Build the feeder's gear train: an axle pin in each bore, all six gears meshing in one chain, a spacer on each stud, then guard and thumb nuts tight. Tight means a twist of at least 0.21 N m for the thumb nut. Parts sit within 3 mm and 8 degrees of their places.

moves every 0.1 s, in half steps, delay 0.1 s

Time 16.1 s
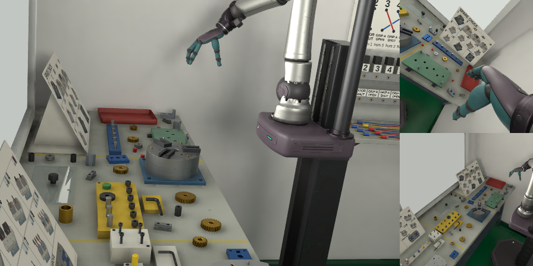C517 R512581755500600500403500477096t515488623i521606624m504606625r487607622l472604602e584499697

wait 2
Ri501500500r500489501l500498501
Ri502500500m501500500r500458494l502476507
Rm502500500r502436467l506446496
Rm502500500r503447447l507438468
Ri501500500r502476454l504461454
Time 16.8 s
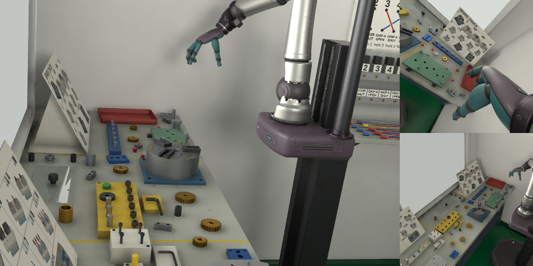C517 R512581755500600500403500477096t515488623i523605624m505606625r488552604l476565606e584499697

Rr501496475l502487462
Rl500501484
Rt500501500i500499500m500499500r500500496l501500495
R494504498r500500498
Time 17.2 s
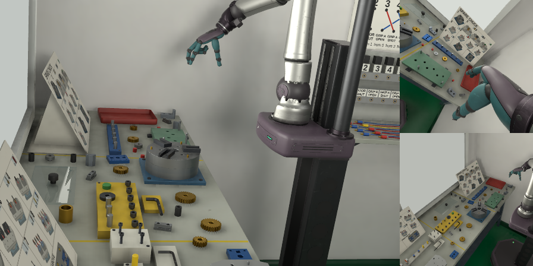C517 R512581755500600500403500477096t515488623i524605624m506606625r490540568l478539562e584499697

R485512496i500498501l501500498
R468524492t500503501i500498501m500496500l500500499
R455534489t500504501i500497501m500499500l500500499
R439544486t500506501i500495500m500495500
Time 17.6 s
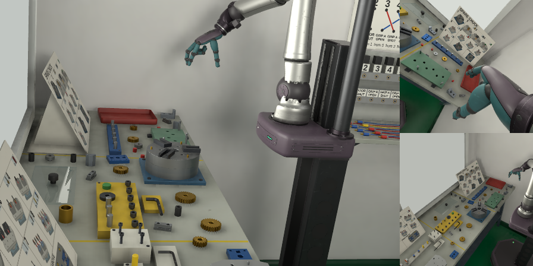C517 R510583755500600500403500477096t515489623i524604625m506605625r490540566l479539560e583499698

R429552483t500506501i500496500m500495500
R422558482t500506500i500496500
R417560478t500505500i500495500m500494500
R416560480t500504500m500495500
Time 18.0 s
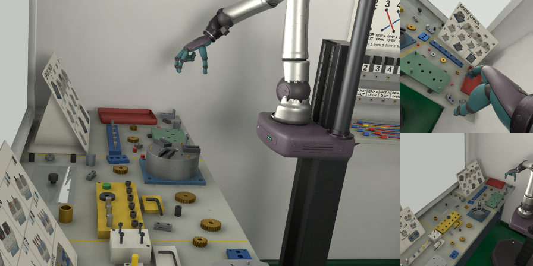C517 R497592752500600500403500477085t515498625i523598626m506599625r490540566l479539560e575501705

R414560478t500505500i500495500m500494500
R418558479t500505500i500496500m500495500
R426556480t500505500i500495500m500495500
R439546483t500505500i500496500m500495500
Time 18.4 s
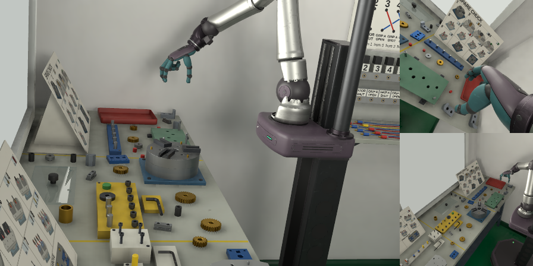C517 R485601749501600500403500477075t515502624i523592626m506592625r490540566l479539560e568503710

R453536487t500504500i500496500m500495500
R469524493t500503500i500499500m500498500
R483512496t500512500i500494500m500495500r500501498l500500498
Rt500504500i500498500m500498500r500501500l500500499
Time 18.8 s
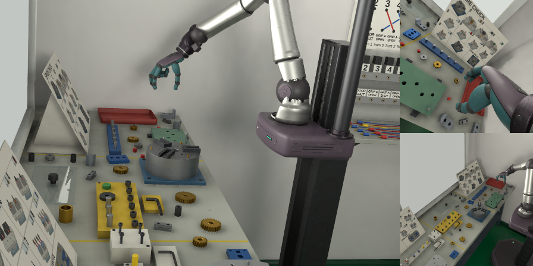C517 R476608747500600500403500477064t515508624i523587625m506587625r490540566l479539560e560506715

Rt500510499i500494500m500494499r500501498l500500498
Rt500494500i500501500m500501500r500500501l500500501
Rt500494500
hold
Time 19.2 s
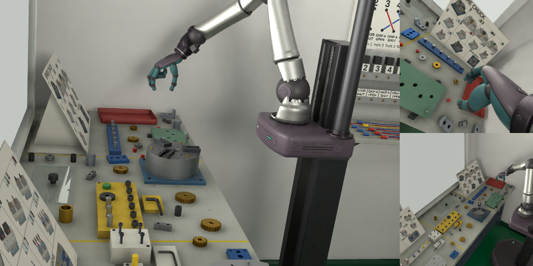C517 R475608747500600500403500477055t515513624i523583626m506583625r490540565l478539559e560506715

hold
R504498501
hold
R506498499
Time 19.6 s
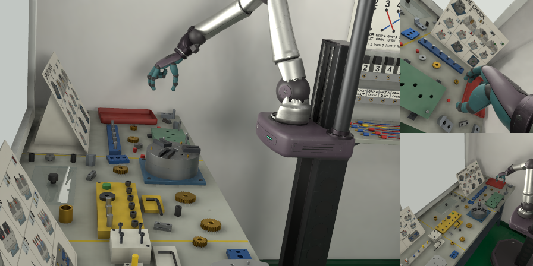C517 R475608747500600500403500477062t515508624i523585626m506585625r490540566l478539559e560506715

hold
hold
hold
R490506497t500501500i500499500m500499500
R475514492i501500500m501500500
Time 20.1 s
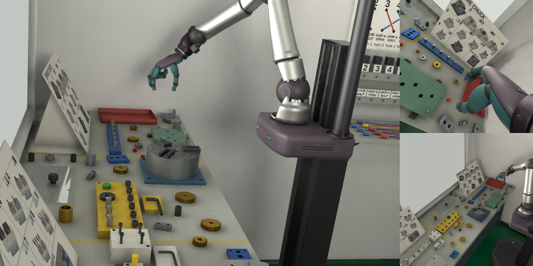C517 R476608747500600500403500477062t515508624i523585626m506585625r490540566l478539559e560506715

R455526489t500506500i500498500m500497500
R439536486t500505500i500496500m500495500
R423546483i500495500
R413554480t500504500i500495500m500495500
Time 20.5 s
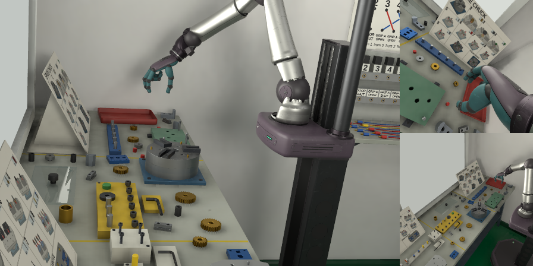C517 R468613745500600500403500477054t515513624i524582626m506582625r490540566l478539559e553510718

R413556480t500501500i500499500m500499500
R418552479t500508499i500497499m500496499r500500499l501500499
R434540482t500503500i500497500m500497500r500500501l501500500
R452530486t500507499i500496499m500496499r500500499
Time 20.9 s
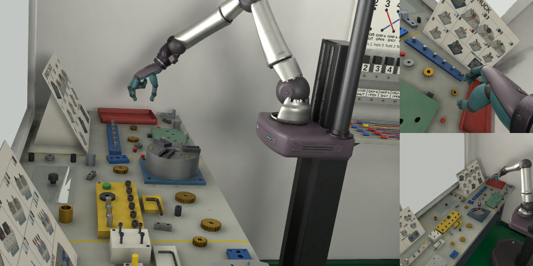C517 R454622742501600500403501477045t515518624i524578625m506578625r490540566l479539559e542518720

R471516491t500499500i500500501m500501500r500500501
Ri500499500m500500501
Rm500500501
R501500498i500499500
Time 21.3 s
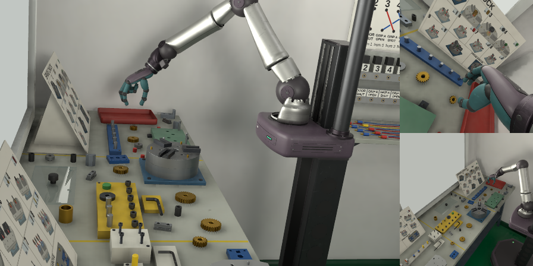C517 R449624741500600500403500477043t515519624i524577625m506577625r490540566l479539559e539520721

hold
hold
R490506497t500500501i500499500m500499500
R477514494
R456526490t500505500i500497500m500497499r500500499
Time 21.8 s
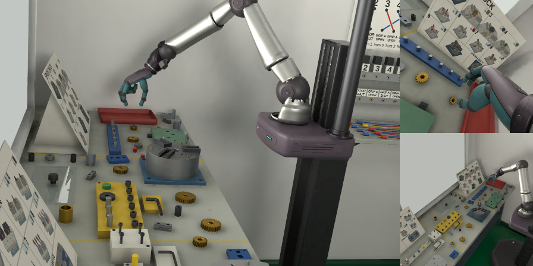C517 R448625741500600500403500477043t515518624i524576625m506576626r490540566l479539559e538520721

R442534488i500495500m500496500
R433542484t500509498i500496499m500496499
R430542481t500503500i500497500m500497500
R439536483t500505499i500497499m500498499
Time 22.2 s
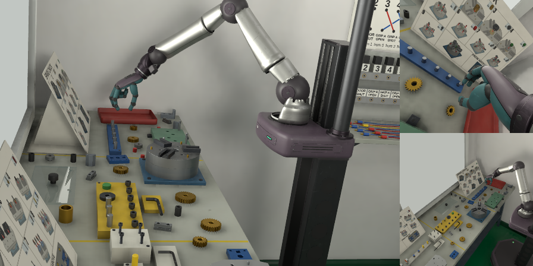C517 R437632738500600500403500477031t515525624i524571625m506571625r490540566l479539559e529528721

R452528486t500497501i500501501m500501501
R471518491t500504500i500498500m500497500l500500499
Rt500498501i500501501m500501501l500500501
Ri500499500m500499500
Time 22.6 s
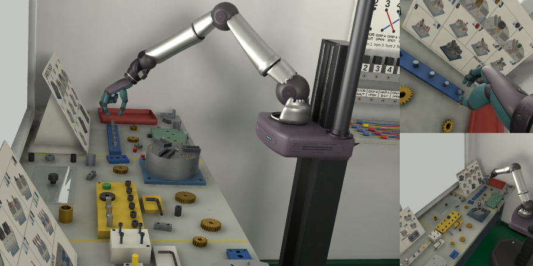C517 R430636737500600500403500477028t515526624i524570625m506570625r490540566l479539559e524533720

Rr500500501l500500501
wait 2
R504504501t500501500i500499500m500498500
R504510501m500499500
R506518502t500507498i500497499m500497499r500500499l500500499
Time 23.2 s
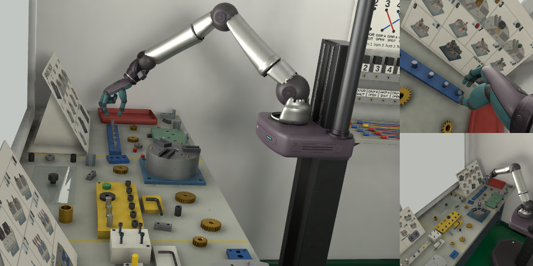C517 R430636737500600500403500477030t515524625i524570625m506570625r490540566l479539560e524534720

R507526501t500504500i500496500m500496500
R507530501t500506498i500497499m500497499
R506530499t500500501i500498501m500498501
R503526500t500504499i500498499m500498499
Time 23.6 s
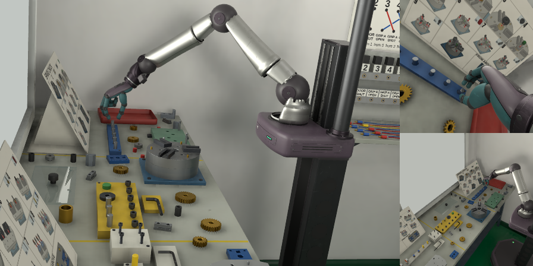C517 R431641737500600500403500477020t515530623i524566625m506566625r490540565l478539559e523536722

R503522500t500498501i500499500m500499500r500500501
Rt500504499i500497499m500497499r499500500
Rt500498501i500500501m500500501r500500501
hold
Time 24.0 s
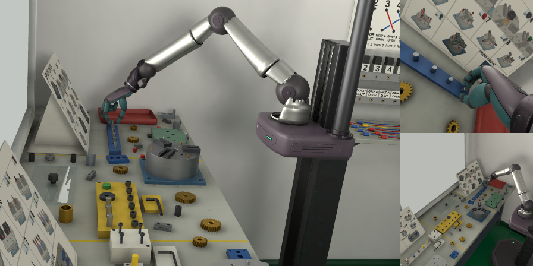C517 R431644737500600500403500477018t515531624i524564625m506564625r490540566l478539559e522537723

hold
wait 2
Rt500506500i500494500m500495500
hold
Ri500494500m500494500
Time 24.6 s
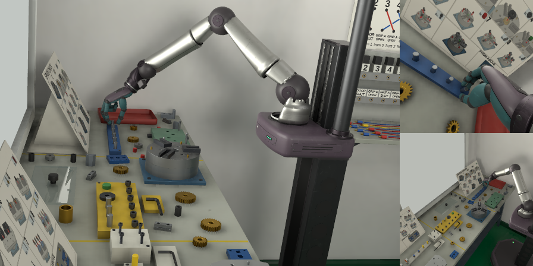C517 R431644737500600500403500477012t515533625i524560626m506561626r490540566l478539559e522537723

Rt500505500i500494500m500494500
Rt500505500i500494500m500494500
Rt500505500i500493500m500497500
Rt500503499i499498499m500498499r500500499
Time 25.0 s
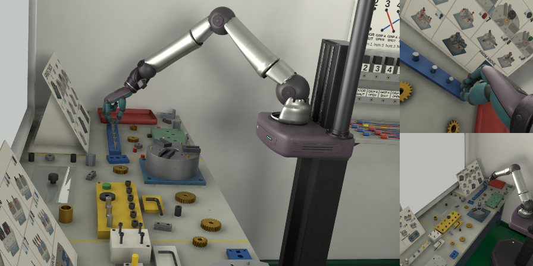C517 R431644737500600500403500477005t515536625i524555626m506557626r490540566l478539559e522537723

Rt500508497i499497498m500496497r500500498l501500499
Rt501509496i498496497m500495497r500500497l501500497
Rt501510497m500493498r500500497
Rt500508498i500496499m500493498r500500497
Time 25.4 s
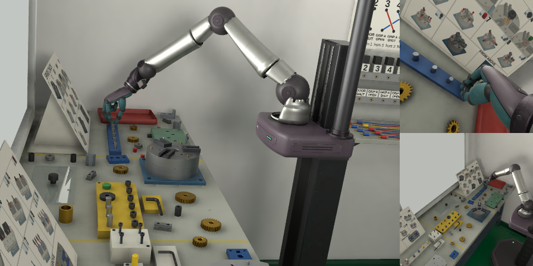C517 R431644737500600500403500477003t515538624i524554626m506557626r490540564l479539557e522537723

Rt500507499r500500497l500500498
Rt500505499i499496499m500495498r500500498
Rt500502499i499499499m500499499r500500501l501500500
Rt500499499i500503500m500501500l500500501
